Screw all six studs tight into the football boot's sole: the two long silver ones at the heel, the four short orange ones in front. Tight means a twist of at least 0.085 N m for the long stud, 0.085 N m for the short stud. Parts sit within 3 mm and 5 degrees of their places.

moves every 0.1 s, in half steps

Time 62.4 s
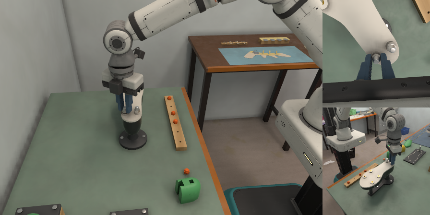C537 R473619401500600500585500448017e559523403

R498498498500624502500
R498498498500624502500
R498498498500622502500
R498498498500622502500
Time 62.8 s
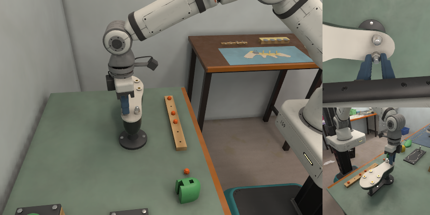C537 R473619401501600500515500401017e559523403

R496498501500624502500
R496498501500624502500
R496498501500624502500
R496498501500624502500
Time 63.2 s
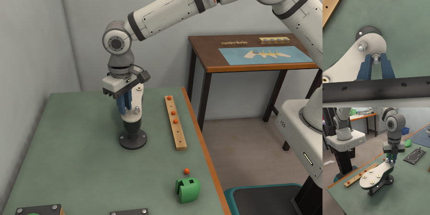C537 R473619401501600500433501425017e558523403

R496498501501624504500
R498498500501622504500
R498498502500622502500
R498498502500624502500
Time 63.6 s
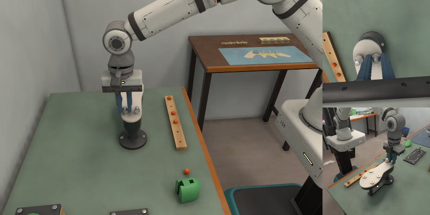C537 R473619400501600500400501503017e559523403

R498498502500622502500
R498498502500622502500
R498498502500622502500
R500498502500622502500
